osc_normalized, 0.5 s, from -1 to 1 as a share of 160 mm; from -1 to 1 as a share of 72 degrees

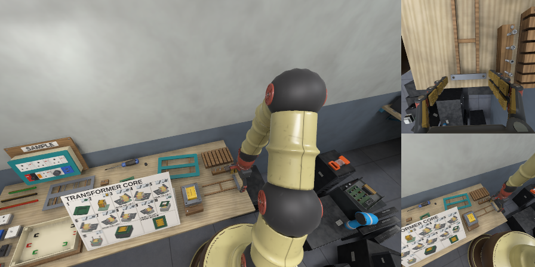R 413 -126 790, 0 0 -100, 100 2 0, 106. Base. Camera 53 172 1675, 64 -15 -75, -22 -97 0

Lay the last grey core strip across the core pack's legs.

[0.009, 0.018, -0.038, 0.000, 0.000, 0.000, -0.60, 0.000, 0.000, 0.000]
